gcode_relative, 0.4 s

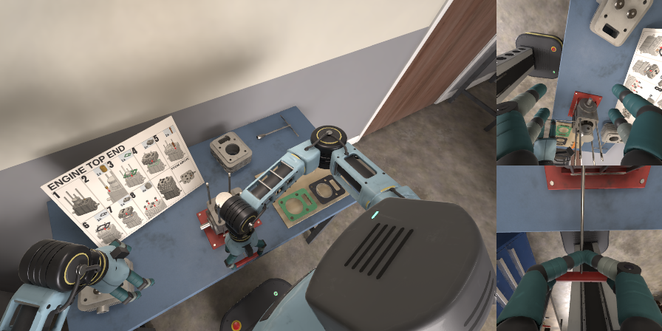R 274 20 141, -18 2 -98, -12 -99 0, 0, tips 19 1 124, 19 9 128, -19 45 131, -19 -40 131. L 363 275 282, 3 -20 -98, 99 14 0, 82, tips 19 49 131, 19 -49 131, -19 -49 131, -19 49 131. Base. Camera 135 153 923, 41 -35 -84, -58 -81 6

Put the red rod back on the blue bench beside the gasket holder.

T1 G91 G1 X-0.6 Y-3.6 Z0.3
T2 G91 G1 X0.0 Y0.0 Z0.0 A0.0 B0.0 C0.0 S82.5
